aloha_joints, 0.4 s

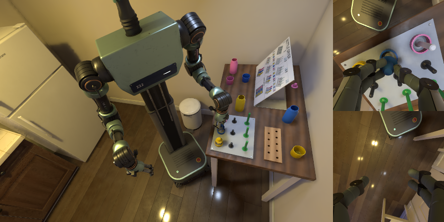R joints -14 11 122 11 -107 -64, 331 -272 157, 0 0 -100, 34 94 0, 72, tips 0 -45 146, 12 44 146, -12 44 146. L joints -27 8 120 7 -93 -69, 271 263 97, 0 0 -100, -30 95 0, 12, tips 0 16 145, 12 -11 146, -12 -13 147. Torso joints 939. Base. Camera 709 -86 994, -63 9 -77, 40 89 -23
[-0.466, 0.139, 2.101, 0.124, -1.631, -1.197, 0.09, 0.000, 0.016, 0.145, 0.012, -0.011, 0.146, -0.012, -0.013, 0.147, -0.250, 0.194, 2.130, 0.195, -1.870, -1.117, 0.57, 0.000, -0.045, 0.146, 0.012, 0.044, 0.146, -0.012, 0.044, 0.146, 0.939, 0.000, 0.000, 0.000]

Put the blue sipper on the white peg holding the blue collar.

[-0.465, 0.137, 2.073, 0.122, -1.603, -1.201, 0.00, 0.000, 0.010, 0.143, 0.012, -0.006, 0.144, -0.012, -0.007, 0.144, -0.250, 0.194, 2.130, 0.195, -1.870, -1.117, 0.58, 0.000, -0.045, 0.146, 0.012, 0.045, 0.146, -0.012, 0.045, 0.146, 0.939, 0.000, 0.000, -0.001]
